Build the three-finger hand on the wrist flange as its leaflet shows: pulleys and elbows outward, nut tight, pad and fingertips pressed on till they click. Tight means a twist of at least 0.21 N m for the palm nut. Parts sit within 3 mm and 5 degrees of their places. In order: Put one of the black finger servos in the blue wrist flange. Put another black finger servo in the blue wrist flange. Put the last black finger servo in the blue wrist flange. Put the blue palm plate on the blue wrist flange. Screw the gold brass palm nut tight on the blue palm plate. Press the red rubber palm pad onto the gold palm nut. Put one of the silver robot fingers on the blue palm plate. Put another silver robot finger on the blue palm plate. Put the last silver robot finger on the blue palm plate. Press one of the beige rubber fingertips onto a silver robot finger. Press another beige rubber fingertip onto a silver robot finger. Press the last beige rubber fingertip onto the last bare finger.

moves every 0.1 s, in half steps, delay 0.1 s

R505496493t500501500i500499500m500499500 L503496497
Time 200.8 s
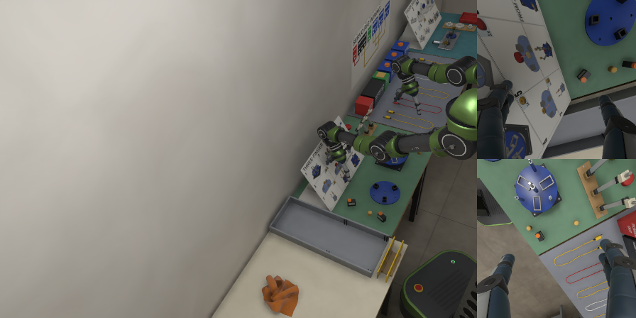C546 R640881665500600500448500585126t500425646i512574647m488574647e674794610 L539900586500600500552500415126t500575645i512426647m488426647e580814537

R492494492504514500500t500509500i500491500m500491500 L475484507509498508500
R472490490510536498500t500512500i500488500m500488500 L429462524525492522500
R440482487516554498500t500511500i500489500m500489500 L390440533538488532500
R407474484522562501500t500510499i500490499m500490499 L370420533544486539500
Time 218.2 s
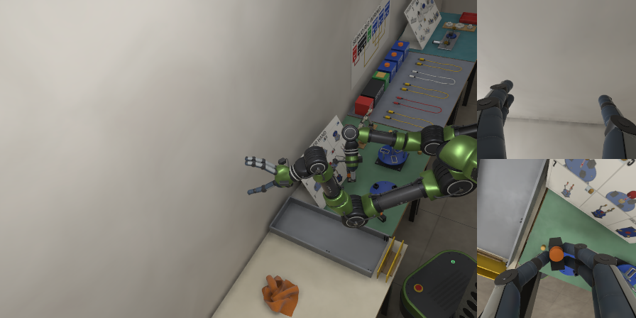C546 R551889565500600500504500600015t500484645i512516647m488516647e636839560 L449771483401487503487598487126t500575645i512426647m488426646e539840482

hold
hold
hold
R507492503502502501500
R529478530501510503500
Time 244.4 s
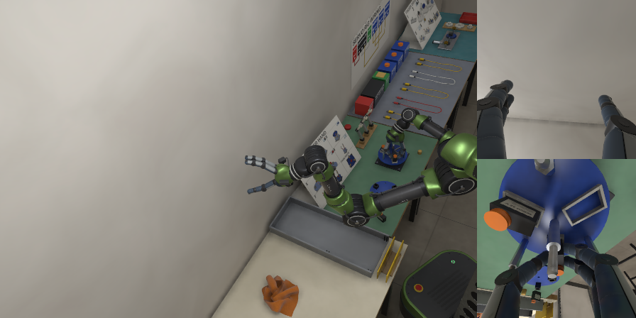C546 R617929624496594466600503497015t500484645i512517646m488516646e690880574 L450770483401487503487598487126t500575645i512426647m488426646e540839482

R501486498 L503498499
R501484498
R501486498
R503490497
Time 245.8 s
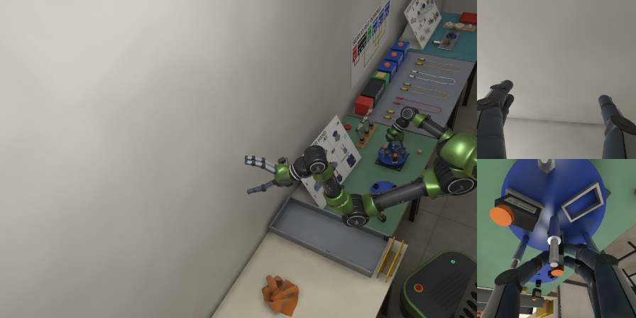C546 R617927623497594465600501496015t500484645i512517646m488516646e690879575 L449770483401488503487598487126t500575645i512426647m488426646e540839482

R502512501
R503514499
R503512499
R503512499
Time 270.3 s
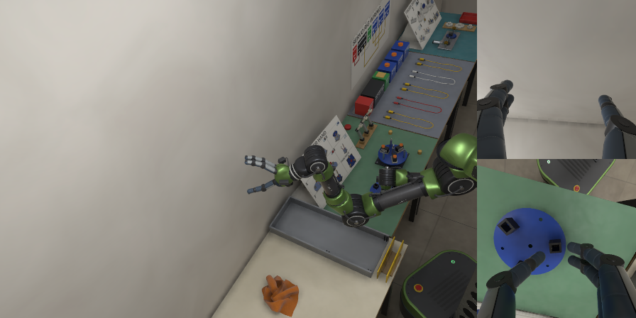C546 R591933564500600500474500403033t500474645i512525647m488525647e673880542 L449770483401487503487598487126t500575645i512426647m488426646e540839482

R502518501t500497500i500503500m500503500
R502538501
R504544500m500503500
R504538500
R504526500
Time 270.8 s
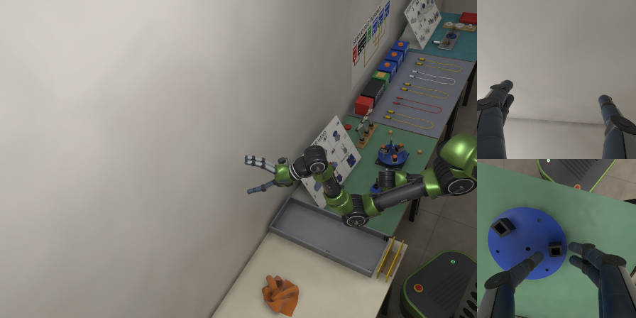C546 R591937565500600500474500404038t500472645i512527647m488527647e673880542 L449770483401488503487598487126t500575645i512426647m488426646e540839482

R503516499
R503508499
R501504498
hold
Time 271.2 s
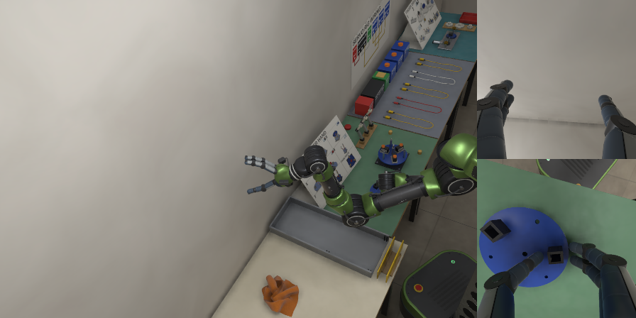C546 R592941565500600500474500404039t500471645i512528647m488528647e673880542 L449770483401488503487598487126t500575645i512426647m488426646e540839482

hold
hold
Rt500504500i500495500m500496500
Rt500505500m500495500
Rt500505500i500495500m500495500
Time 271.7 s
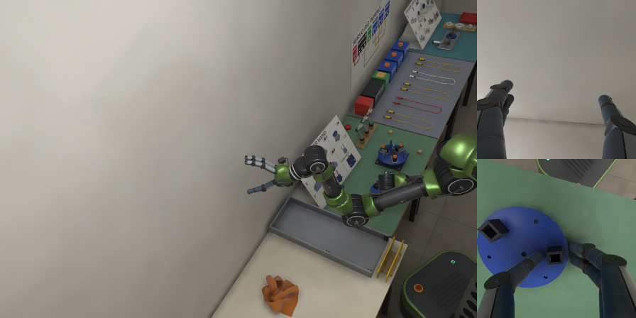C546 R591941564500600500474500404038t500472645i512527647m488527647e673880542 L449770483401488503487598487126t500575645i512426647m488426646e540839482

Rt500505500i500495500m500495500
Rt500505500i500495500m500495500
Rt500505500i500495500m500495500
Rt500501500i500495500m500495500
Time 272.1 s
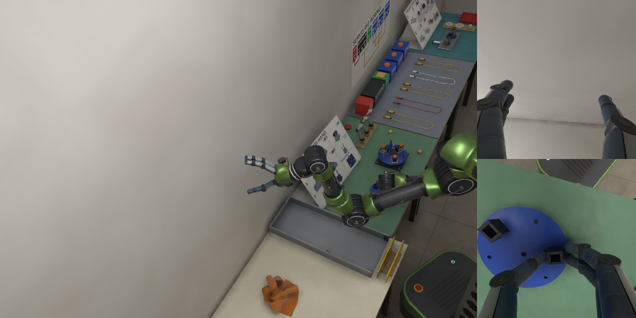C546 R591941564500600500474500403025t500478645i512521647m488521647e673880542 L449770483401488503487598487126t500575645i512426647m488426646e540839482

Rt500499500i500495500m500495500
Ri500499500m500495500
Rm500495500
Rt500506499i500496499m500498499
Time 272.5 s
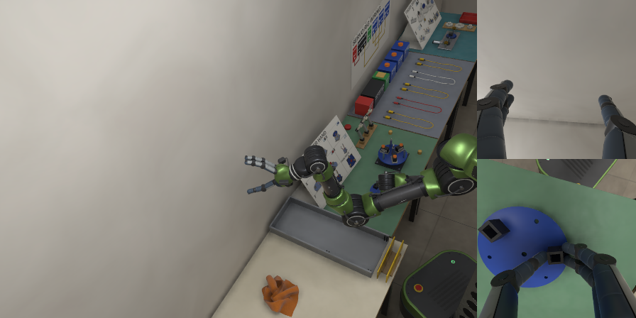C546 R591941564500600500474500403021t500478646i512517647m488516647e673880542 L449770483401488503487598487126t500575645i512426647m488426646e540839482

Rt500513496i500490497m500493497
Rt500515494i500488496m500491496
Ri500489496
Rt500514495i500488496m500490496
R505476504t500513495
R509436510500498500500
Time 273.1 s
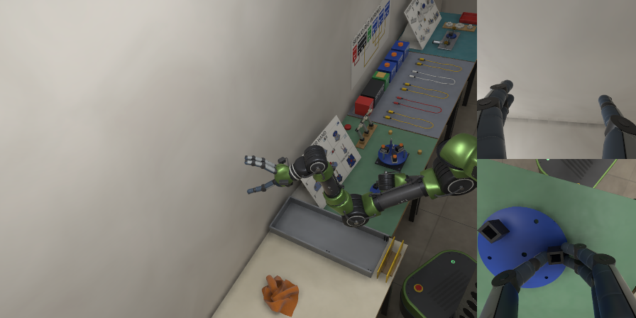C546 R591941564500600500474500404017t500481645i512516647m488515646e673880542 L449770483401488503487598487126t500575645i512426647m488426646e540839482

R515400526500496500500i500489496
R522382544500492500500
R532386566500492500500t500515494i500487495m500488496
R542398584500490500500t500517493i500486494m500487495
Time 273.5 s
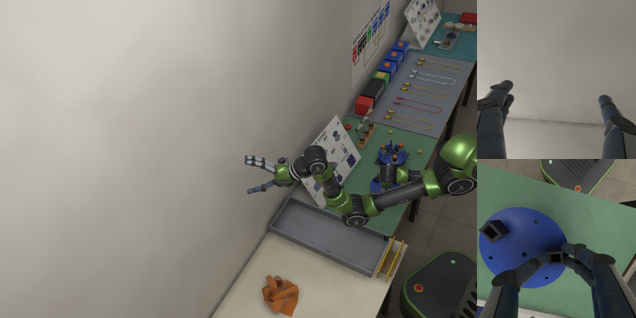C546 R593929568500600499476499403017t500481645i512515647m488515646e675881543 L449770483401487503487598487126t500575645i512426647m488426646e540839482

R549412598501490498500t500519492i500484493m500486494
R553424608503490499500i500485494
R557436616503490499500
R558448619502490501500m500486495
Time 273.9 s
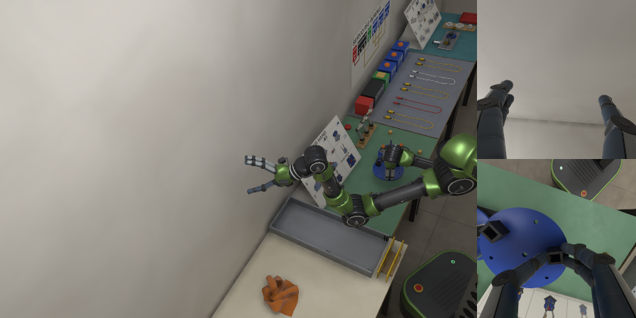C546 R600913583500600499481499402016t500481645i512515646m488515646e678882548 L449770483401487503487598487126t500575645i512426647m488426646e540839482

R558458623500490500500
R559470626503488499500
R557484620503488499500
R550500607503488499500
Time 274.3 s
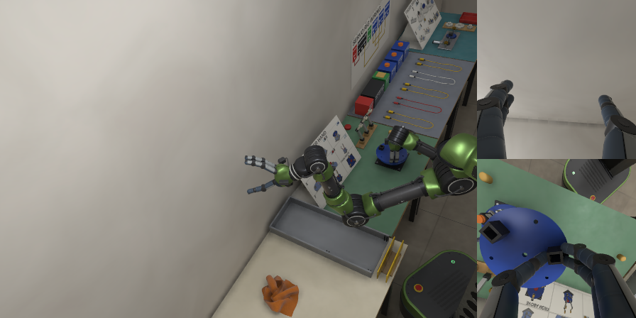C546 R609906603500600499487499401016t500481645i512515646m488515646e681882555 L449770483401487503487598487126t500575645i512426647m488426646e540839482

R539512580502490501500
R527520549
R516520522502496501500
R508516508
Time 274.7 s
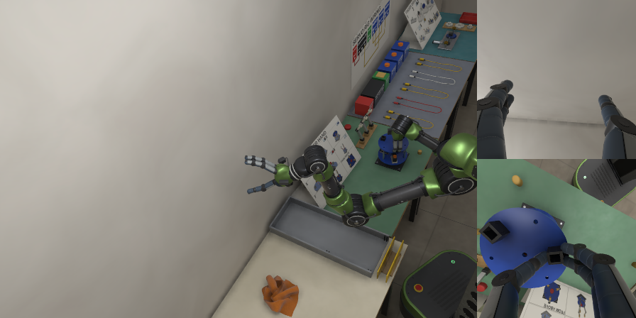C546 R615907618500600499493499400016t500481645i512515646m488515646e684882559 L449770483401487503487598487126t500575645i512426647m488426646e540839482

R504510502
R502506501
hold
hold
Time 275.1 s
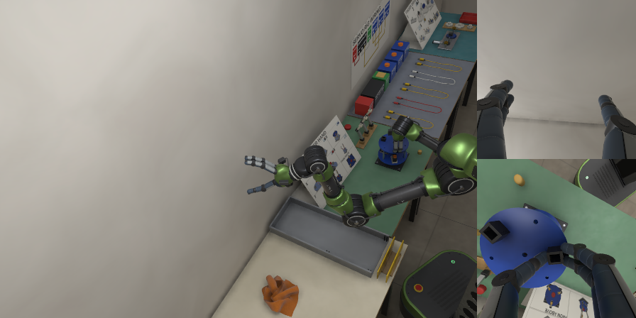C546 R616910619500600500494500400016t500481645i512515646m488515646e685883559 L449770482401488503487598487126t500575645i512426647m488426646e540839482

R503500499
hold
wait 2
R503500499504504500500
R503502499507506499500
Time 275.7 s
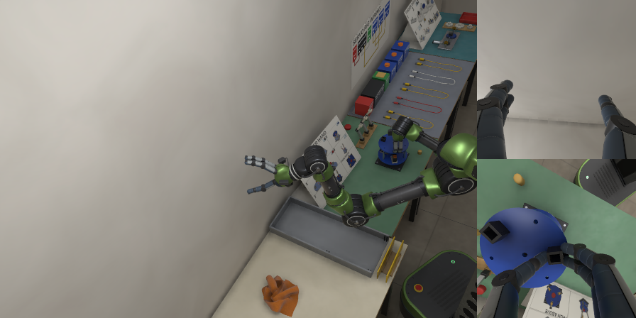C546 R616910620500600500494500400016t500481645i512515646m488515646e685883559 L449770483401487503487598487126t500575645i512426647m488426646e540839482

R503504499
R503508499503504499500
R503512499
R504514500
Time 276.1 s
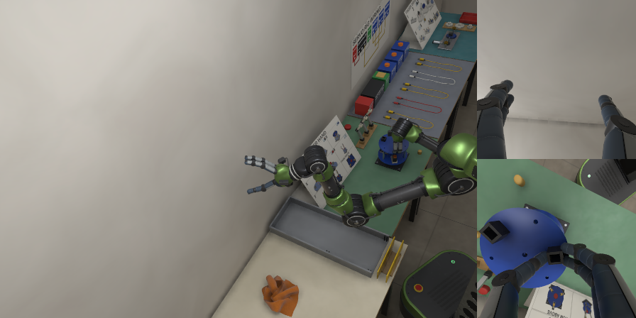C546 R616911620501600502491502400016t500481645i512515646m488515646e685883558 L449770483401488503487598487126t500575645i512426647m488426646e540839482

R504512500
R504510500
hold
R503502499
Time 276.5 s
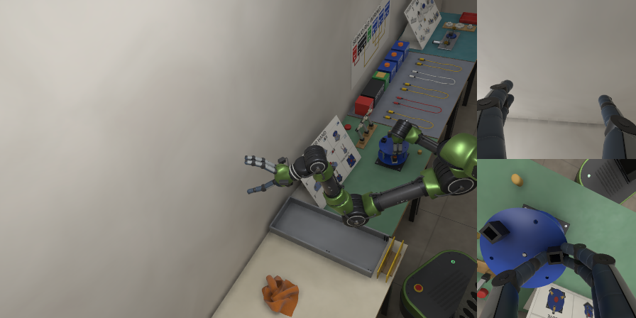C546 R616914620501600502491502400016t500481645i512515646m488515646e685883558 L449770483401488503487598487126t500575645i512426647m488426646e540839482

hold
hold
R503504499502500501500
R503510499
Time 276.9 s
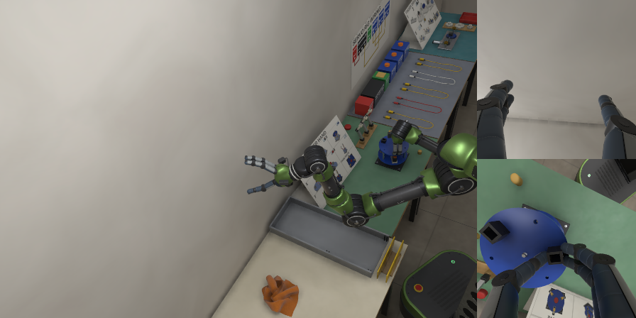C546 R616914620501600502491502400016t500481645i512515646m488515646e685883558 L449770483401488503487598487126t500575645i512426647m488426646e540839482

R504516500
R504520500
R504518500
R503516499
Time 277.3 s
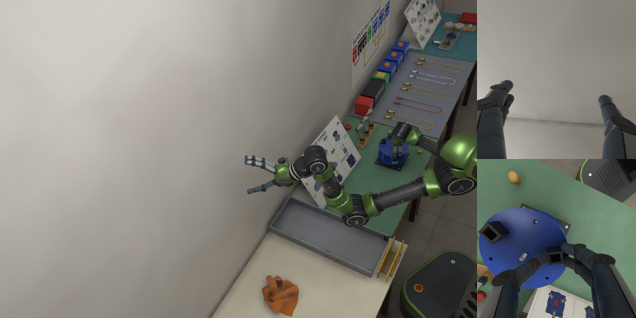C546 R616917620501600503491503400016t500481645i512515646m488515646e686884558 L449770483401488503487598487126t500575645i512426647m488426646e540839482

hold
hold
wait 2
Rt500510497i500492498m500493498
Rt500501500i500499500m500499500
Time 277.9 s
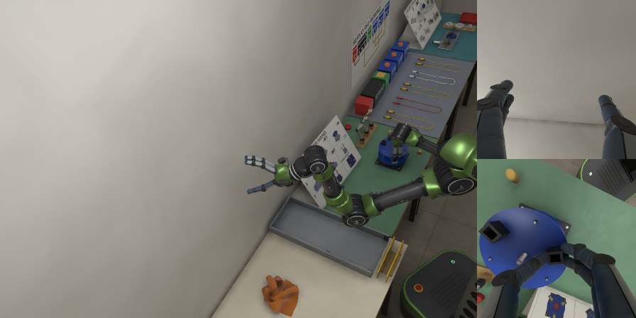C546 R616919620501600503491503400016t500481645i512515646m488515646e687884557 L449770483401488503487598487126t500575645i512426647m488426646e540839482

Rt500498500i500501500m500501500
Rt500498500i500503500m500503500
Rt500497500i500504500m500504500
R503500499t500493500i500510500m500510500
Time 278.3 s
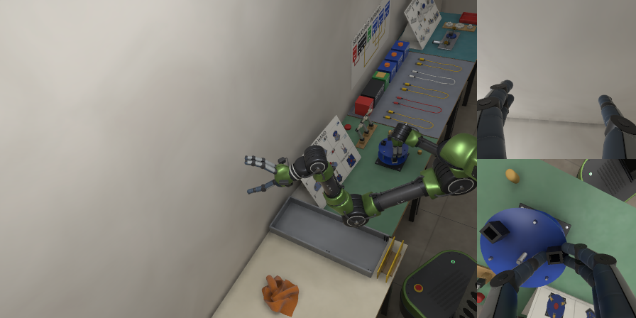C546 R616919620501600503491503400022t500478645i512517647m488517647e687884557 L449770483401487503487598487126t500575645i512426647m488426646e540839482

Rt500492500
Rt500496500i500507500
hold
hold
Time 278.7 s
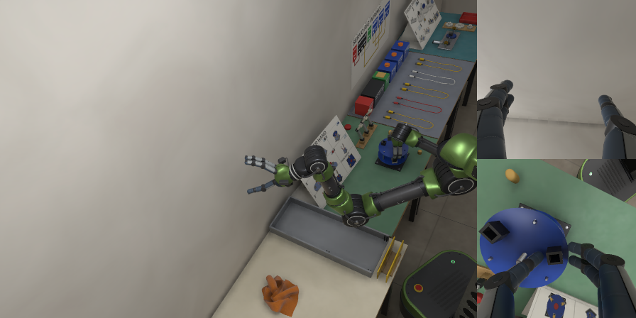C546 R616919619501600503491503400037t500471645i512526647m488526647e687884557 L449770483401488503487598487126t500575645i512426647m488426646e540839482

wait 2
R496462509500494500500
R484428521498484499500
R462406549497474501500
R441408570497466501500
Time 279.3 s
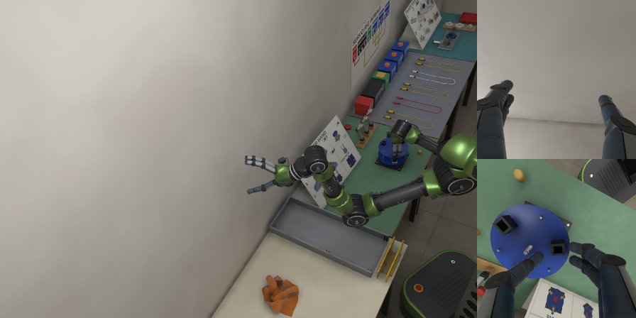C546 R615912621501600503496503400038t500472645i512527647m488527647e685883559 L449770483401487503487598487126t500575645i512426647m488426646e540839482

R425420592498464499500
R415430605498462499500
R411440610499462502500
R412452612499460502500
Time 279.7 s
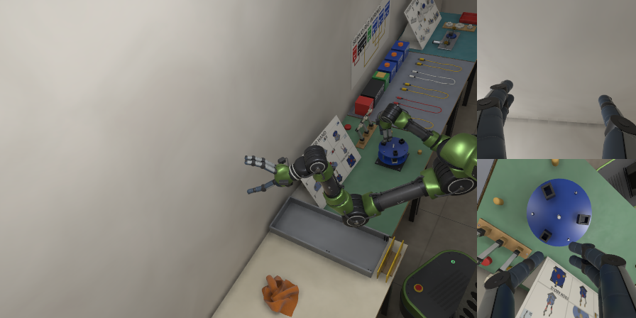C546 R602900636501600501516501401038t500472645i512527647m488527647e673874570 L449770483401488503487598487126t500575645i512426647m488426646e540839482

R413474611499454502500
R419494602499452502500
R443504571498464504500
R471504537
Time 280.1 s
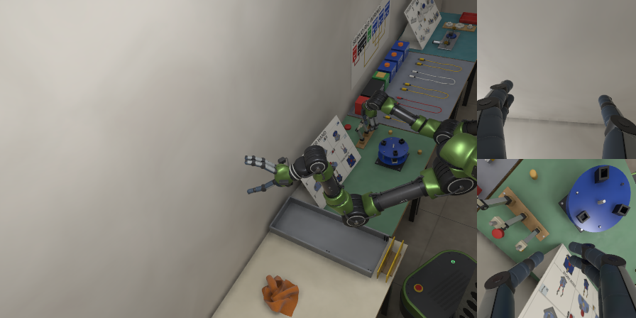C546 R587896654502600500541499409038t500472645i512527647m488527647e661858583 L449770483401487503487598487126t500575645i512426647m488426646e540839482

hold
hold
hold
hold
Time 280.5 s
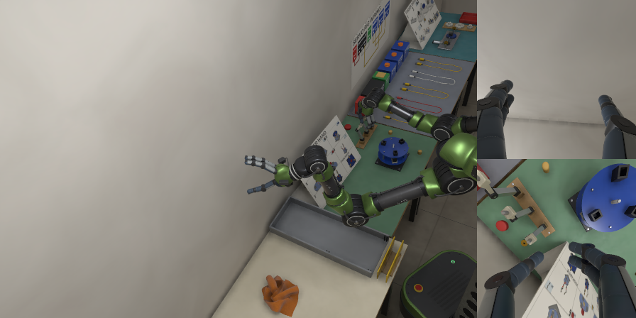C546 R585896657500600499545499411038t500472645i512527647m488527647e659852587 L449770483401487503487598487126t500575645i512426647m488426646e540839482

B501498502
B504491507
B508481515
B512470523
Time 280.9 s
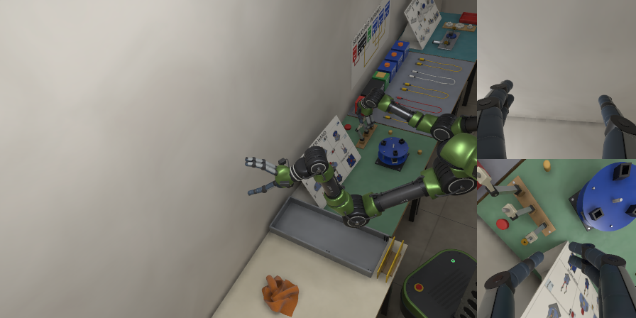C546 R583896657500600500547500412038t500472645i512527647m488527647e659853588 L450771481401488502488598487126t500575645i512426647m488426646e541839482

B516461530
B519453535
B522447541
B524443545
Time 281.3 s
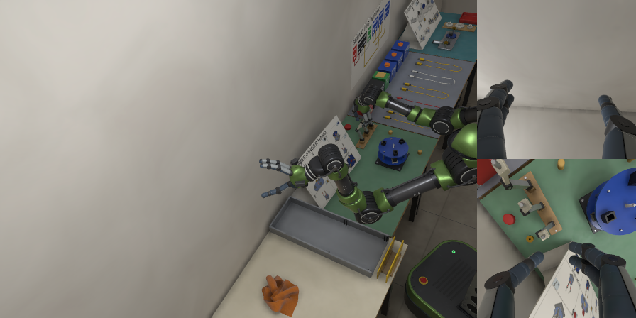C546 R580896664500600499555500416038t500472645i512527647m488527647e661853600 L465770476401487493488598486126t500575645i512426647m488426646e552839485

B526440548
B527438548
B527438548
B526441546
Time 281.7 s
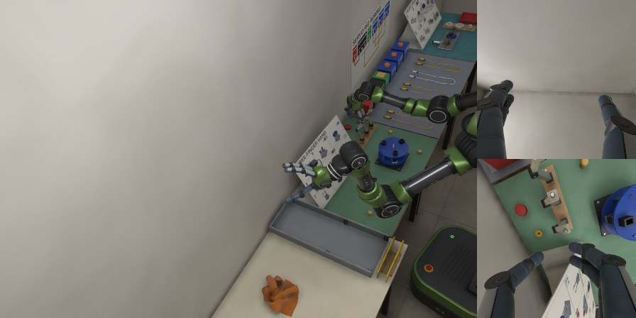C546 R572896671500600500566500425038t500472645i512527647m488527647e662852619 L484770468403488478491598485126t500575645i512426647m488426646e570839489

B524445544
B521450540
B518456534
B514465527
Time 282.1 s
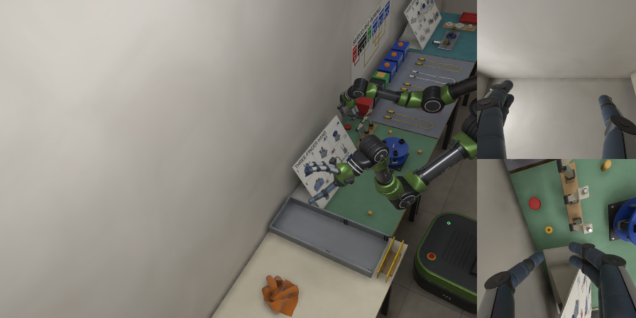C546 R565897677500600499575499434038t500472645i512527647m488527647e660852637 L503770465407487466493598483126t500575645i512426647m488426646e586839496

B510474520
B506484513
hold
hold
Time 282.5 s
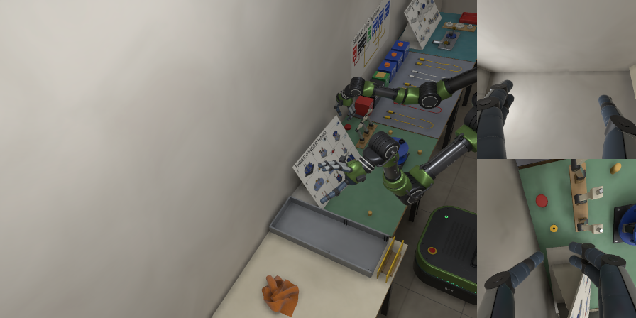C546 R561897679500600499578499438038t500472645i512527647m488527647e658853646 L512770464409487461494598483126t500575645i512426647m488426646e593839501

R502492496i500501500m500501500 B500500500
R501460499t500497500i500503500m500503500
R503424506
R502396509
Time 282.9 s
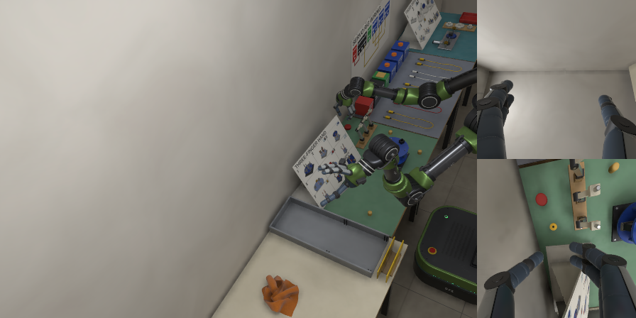C546 R561893678500600500578500438040t500471645i512528647m488528647e658852646 L511771463409488461494598483126t500575645i512426647m488426646e594839501

R501390504
R500416500m500501500
hold
hold
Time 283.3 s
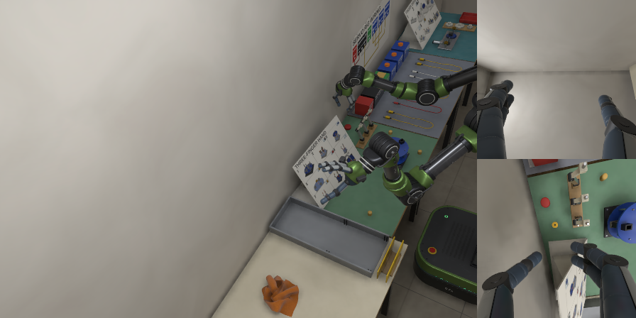C546 R561878679500600500578500438043t500469645i512530647m488530647e655848647 L511770464409487461494598483126t500575645i512426647m488426646e593839501

hold
hold
hold
R504498502
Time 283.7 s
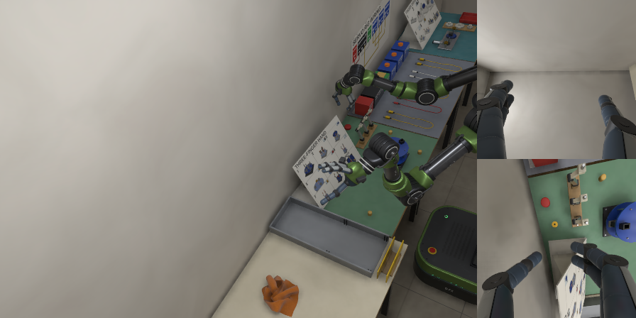C546 R561877679500600500578500438044t500469645i512530647m488530647e655847647 L511770464409488461494598483126t500575645i512426647m488426646e593839501

hold
R506496500
hold
hold
